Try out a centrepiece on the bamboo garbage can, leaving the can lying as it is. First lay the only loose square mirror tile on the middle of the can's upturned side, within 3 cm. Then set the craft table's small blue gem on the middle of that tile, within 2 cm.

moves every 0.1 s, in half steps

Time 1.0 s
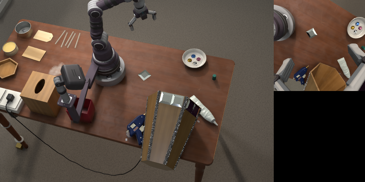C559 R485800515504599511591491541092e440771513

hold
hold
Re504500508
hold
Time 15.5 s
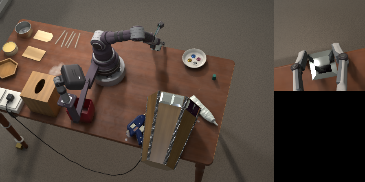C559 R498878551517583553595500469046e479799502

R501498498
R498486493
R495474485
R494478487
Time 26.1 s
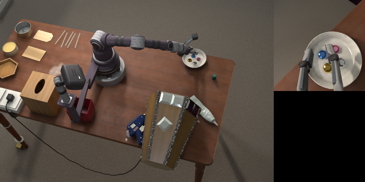C559 R541867527551575542564500423024e479806495

hold
hold
hold
R503512499
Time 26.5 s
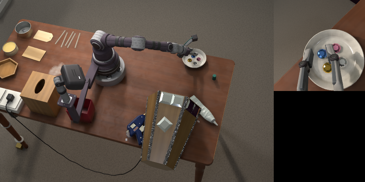C559 R540870527551575542564500423024e479806495

R503524497
R503528497
R501524498
R500518500
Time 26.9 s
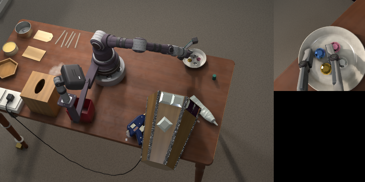C559 R541874527551576542564500423024e480810495

R500514500
hold
R500506500
hold
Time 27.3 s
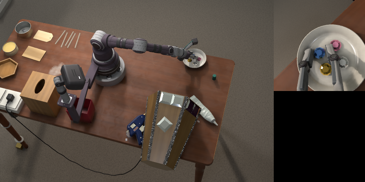C559 R541876527551575542564500423024e480811496

R500502500502500501493
hold
hold
hold
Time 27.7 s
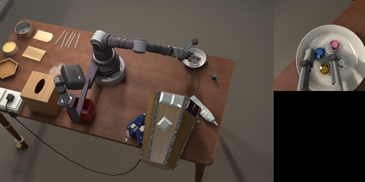C559 R541876527551575542564500423020e480811495

R500500500
R500494500
R500482500
R500466500
R499466502
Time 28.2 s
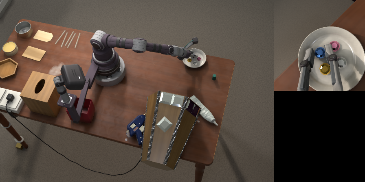C559 R541873526550575542564500423020e480809495

hold
R500492500
hold
hold
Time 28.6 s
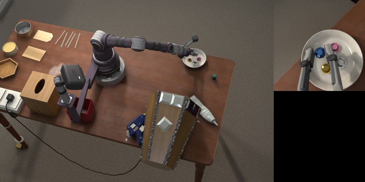C559 R541870527550575542564500423020e479807495

R493482495
R487462489500502500500
R481430476500506500500
R475404465500510500500
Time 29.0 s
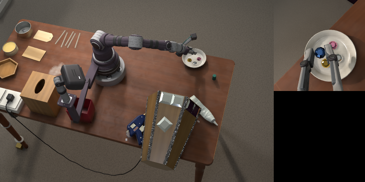C559 R538862524552575541562500422020e477802493

R471390451501516503500
R472388443503520503500
R476392433503526503500
R478396426505530504500
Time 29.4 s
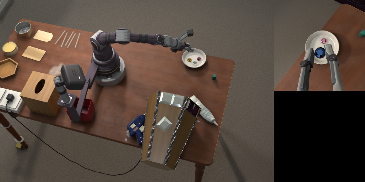C559 R534842513556575535551502414020e466788490

R480400416505536504500
R483406408507538505500
R483416402507542505500
R482426398509544505500
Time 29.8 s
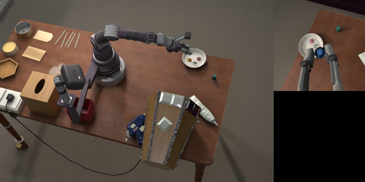C559 R530826497561576525530507405020e456781490

R481438397509546505500
R481446395507546505500
R479456394507546505500
R477464394508546503500
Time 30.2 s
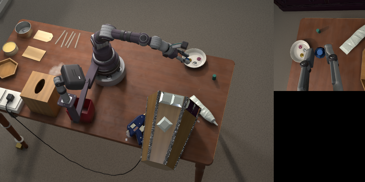C559 R527817479563577511503512401020e452780489

R473472394510546502500
R469480393510546502500
R465488391508546501500
R461494392508546503500
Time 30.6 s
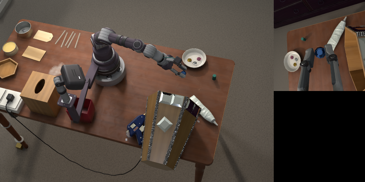C559 R521814460564577498475518405020e451781486

R457502390508546501500
R454510389508546501500
R448522387506546500500
R443532387506544500500
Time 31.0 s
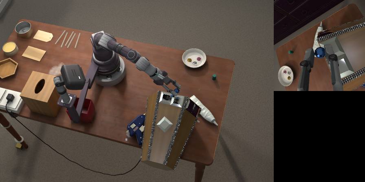C559 R513816440561578485450523416020e451785482

R443544389506542500500
R441554393504540500500
R447560408503534499500
R454560423502526501500
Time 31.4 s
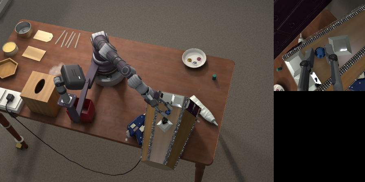C559 R503825423557578474433526430020e451792475

R467550445502518501500
R480538463500512500500
hold
hold
